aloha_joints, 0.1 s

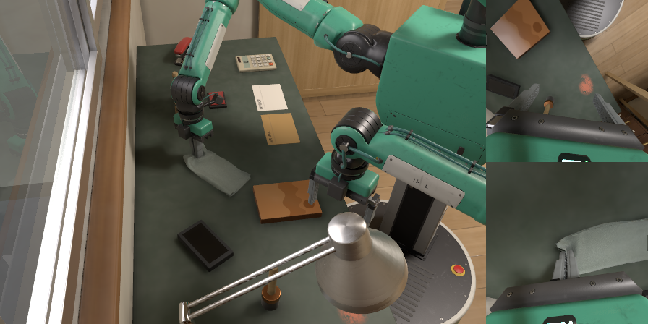R joints 11 106 -40 113 101 -56 17, 384 -561 18, 2 10 -100, 10 99 10, 3. L joints 96 9 -84 97 97 -96 89, 496 -75 204, 0 0 -100, 0 100 0, 110. Torso joints 504. Camera 1124 129 934, -59 -42 -69, -59 81 1
[1.684, 0.162, -1.464, 1.699, 1.698, -1.680, 1.551, 1.00, 0.189, 1.849, -0.694, 1.972, 1.756, -0.972, 0.301, 0.03, 0.504]

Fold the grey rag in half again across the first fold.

[1.684, 0.163, -1.463, 1.701, 1.698, -1.680, 1.552, 1.00, 0.212, 1.883, -0.672, 2.005, 1.785, -1.001, 0.317, 0.03, 0.504]
